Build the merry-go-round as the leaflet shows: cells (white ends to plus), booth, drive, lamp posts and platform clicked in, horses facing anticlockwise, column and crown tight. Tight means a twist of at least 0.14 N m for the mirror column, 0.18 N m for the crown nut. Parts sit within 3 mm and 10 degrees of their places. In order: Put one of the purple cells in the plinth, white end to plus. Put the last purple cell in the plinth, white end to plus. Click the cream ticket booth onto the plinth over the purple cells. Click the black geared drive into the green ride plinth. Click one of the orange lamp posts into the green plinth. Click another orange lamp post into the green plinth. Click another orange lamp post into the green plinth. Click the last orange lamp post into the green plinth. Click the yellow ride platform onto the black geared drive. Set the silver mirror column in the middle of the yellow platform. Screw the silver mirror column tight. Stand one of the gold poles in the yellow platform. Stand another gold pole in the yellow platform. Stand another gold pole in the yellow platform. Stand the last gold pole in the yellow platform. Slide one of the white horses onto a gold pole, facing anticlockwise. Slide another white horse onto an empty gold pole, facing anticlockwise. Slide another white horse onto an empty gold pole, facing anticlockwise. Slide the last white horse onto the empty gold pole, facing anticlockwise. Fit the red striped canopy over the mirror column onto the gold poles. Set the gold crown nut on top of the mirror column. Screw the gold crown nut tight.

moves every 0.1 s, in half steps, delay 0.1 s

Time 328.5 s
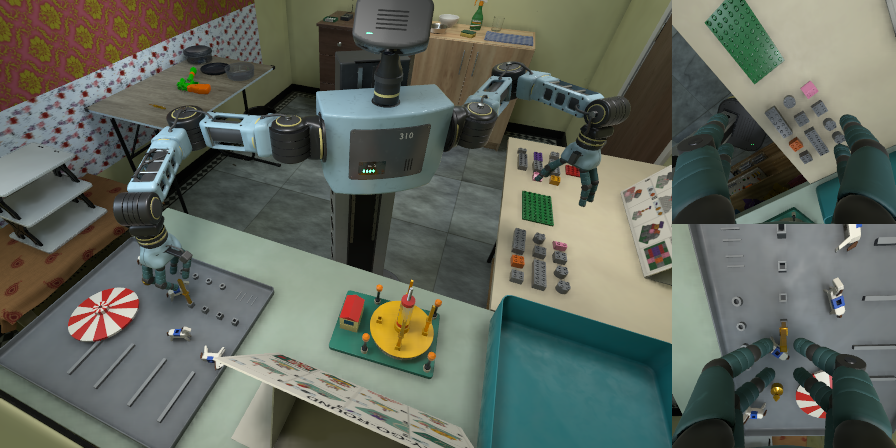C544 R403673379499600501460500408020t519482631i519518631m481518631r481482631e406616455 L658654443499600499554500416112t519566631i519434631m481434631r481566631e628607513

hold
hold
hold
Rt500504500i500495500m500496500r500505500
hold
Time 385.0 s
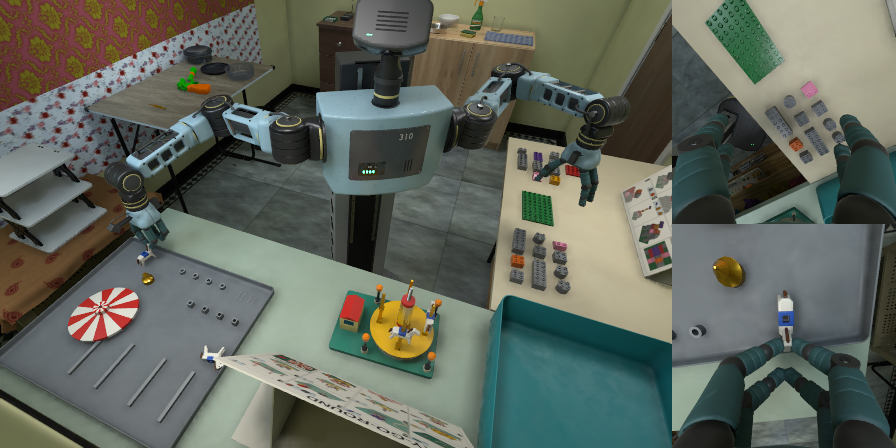C544 R370688424501600501414500551004t519494631i519513631m481506630r481495631e419621481 L658654443499600499554500416112t519566631i519434631m481434631r481566631e628608513

R502470500502500500500
R502470500
R502474500
hold
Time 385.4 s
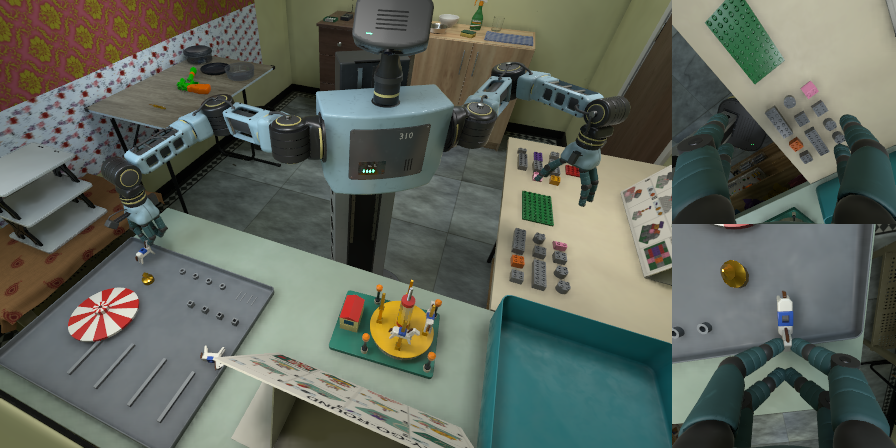C544 R370684424501600501414500552004t519494631i519513631m481506630r481495631e419620481 L658654443499600499554500416112t519566631i519434631m481434631r481566631e628607513

hold
R500496500
hold
hold
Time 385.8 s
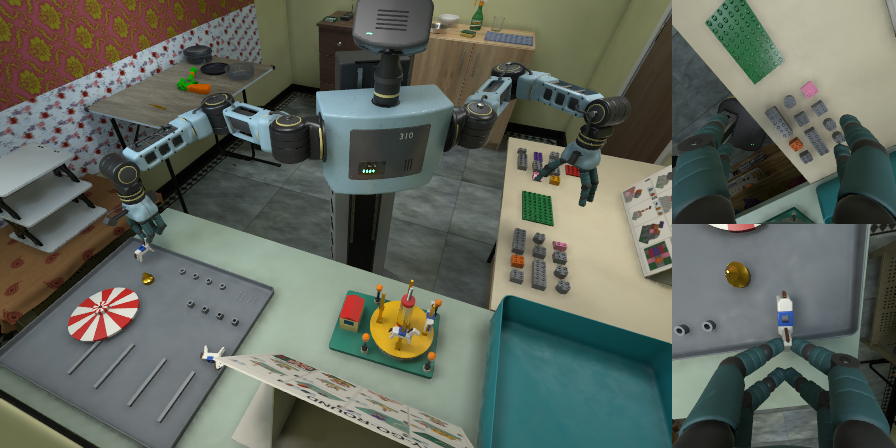C544 R370682424501600501414500551004t519494631i519513631m481506630r481495631e419619481 L658654443499600499554500416112t519566631i519434631m481434631r481566631e628607513

hold
R510478493500498500500
R523454484500496500500
R547428463498490500500
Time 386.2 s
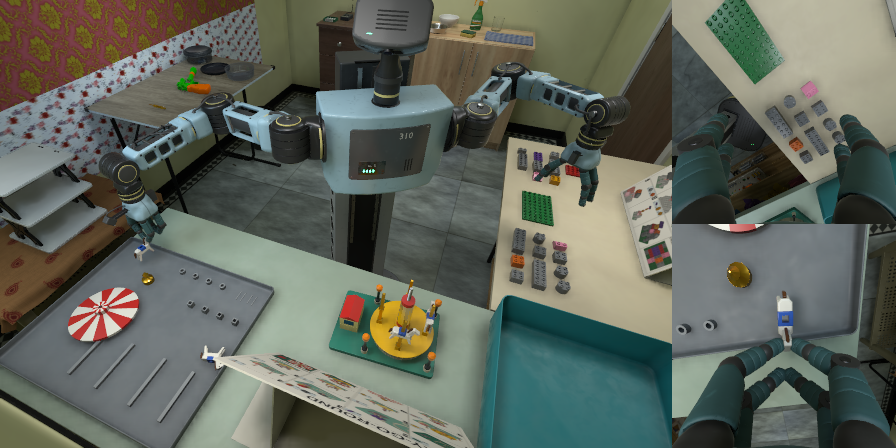C544 R371680424501600501414500551004t519494631i519513631m481506630r481495631e419619481 L658654443499600499554500416112t519566631i519434631m481434631r481566631e628607513

R574414439498486500500e498484498
R596412415498478500500e489484489
R611418400500472498500e476488472
R621432391500464498500e467490460
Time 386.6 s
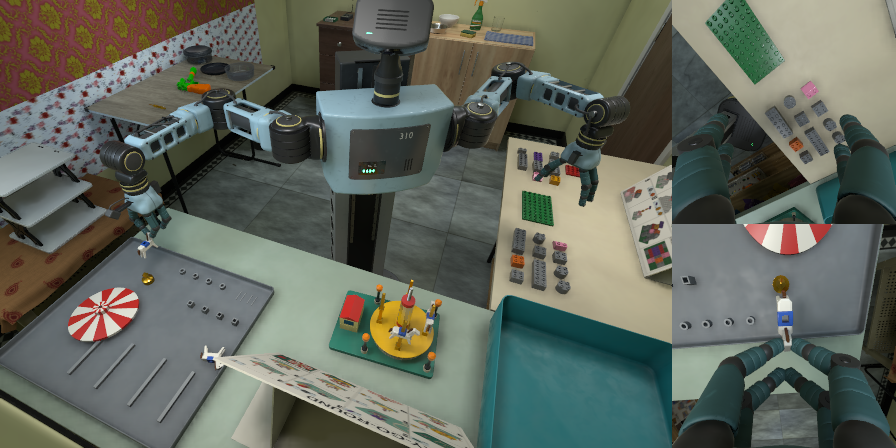C544 R382667414500600500410500544004t519494631i519513631m481506630r481495631e420616481 L658654443499600499554500416112t519566631i519434631m481434631r481566631e628607513

R624442389500460498500e458492445
R629450393498456498500e455496435
R635452400498452498500
R638458406498448498500
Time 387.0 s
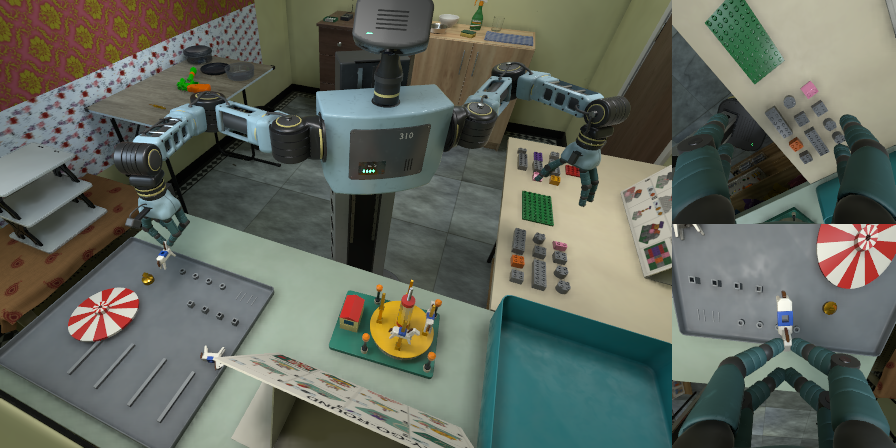C544 R402657398500600500403500523004t519494631i519513631m481506630r481495631e414614474 L658654443499600499554500416112t519566631i519434631m481434631r481566631e628607513

R640464412498444500500
R644470416498440498500
R653474421498438498500e461502376
R659476428498436498500
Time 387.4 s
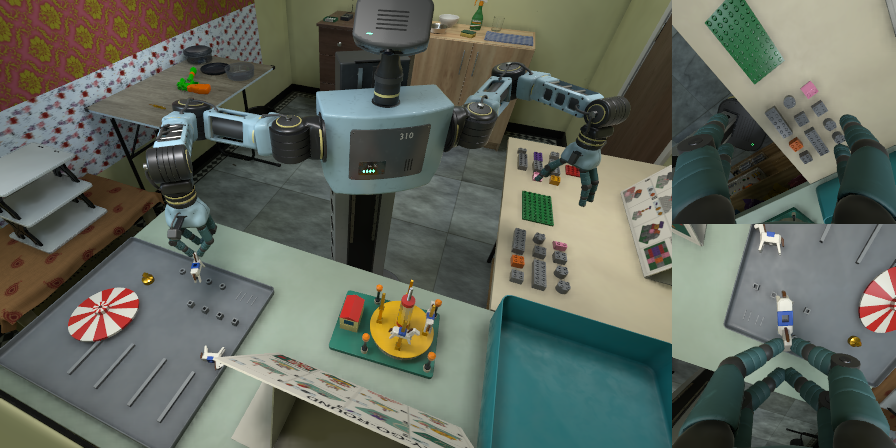C544 R425651384499600500400499492004t519494631i519513631m481506630r481495631e407613459 L658654443499600499554500416112t519566631i519434631m481434631r481566631e628607513

R668476438496436500500
R671476446496436500500
R673478456496436500500
R674480468498436500500
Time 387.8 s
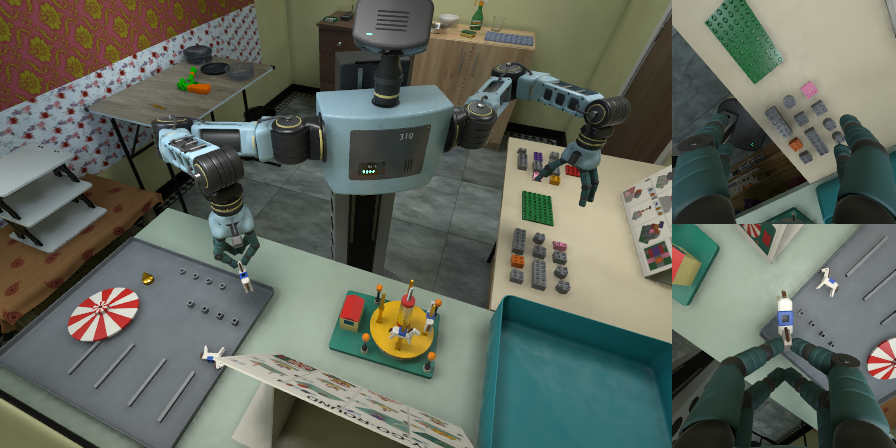C544 R451648374498600498409498458004t519494631i519513631m481506630r481495631e404612436 L658654443499600499554500416112t519566631i519434631m481434631r481566631e628608513

R675482476498436500500
R677486483498440500500e574488324
R680490487498442500500
R680494495498446500500
